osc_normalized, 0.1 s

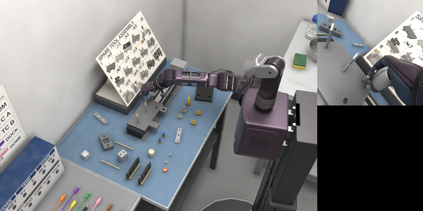R 562 -322 933, 10 2 -99, 99 -1 10, 9, tips 13 24 105, 13 55 105, 6 36 61, -8 34 54, -18 33 49. Base. Camera 199 943 2391, 15 -64 -75, -98 -21 -2

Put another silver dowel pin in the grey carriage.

[0.000, 0.001, 0.010, 0.000, 0.000, 0.000, 0.78, 0.000, 0.000, 0.000, 0.000, 0.000, 0.000, 0.000, 0.000, 0.000, 0.000, 0.000, 0.000, 0.000, 0.000, 0.000, 0.000, 0.000, 0.000]
